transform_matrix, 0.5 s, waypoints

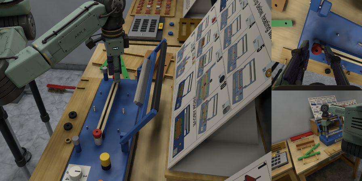R 602 -101 117, 0 -3 -100, 36 -93 2, 36. Base. Camera 793 -821 660, -13 76 -64, 99 14 -4
matrix: 0.932 0.362 -0.003 0.602 0.362 -0.932 -0.026 -0.101 -0.013 0.023 -1.000 0.117; gripper: 0.036
base: 0.000 0.000 0.000

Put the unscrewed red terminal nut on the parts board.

matrix: 0.927 0.375 -0.008 0.601 0.374 -0.927 -0.029 -0.101 -0.018 0.024 -1.000 0.117; gripper: 0.000
base: 0.000 0.001 0.000
